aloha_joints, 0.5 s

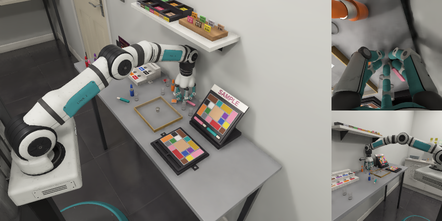R joints -25 64 48 0 70 90, 706 303 17, -5 -2 -100, 42 -91 0, 24, tips 0 -21 146, 18 -6 146, 13 16 146, -12 15 146, -18 -6 146. Torso joints 662. Base. Camera 278 -606 826, 25 70 -67, 94 -34 0
[-0.437, 1.119, 0.843, 0.001, 1.230, 1.578, 0.15, 0.000, -0.021, 0.146, 0.018, -0.006, 0.146, 0.013, 0.016, 0.146, -0.012, 0.015, 0.146, -0.018, -0.006, 0.146, 0.662, 0.000, 0.000, 0.000]

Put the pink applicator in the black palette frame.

[-0.437, 1.110, 0.844, 0.002, 1.237, 1.578, 0.18, 0.000, -0.022, 0.146, 0.020, -0.007, 0.147, 0.013, 0.017, 0.147, -0.013, 0.018, 0.147, -0.021, -0.007, 0.147, 0.662, 0.000, 0.000, 0.000]
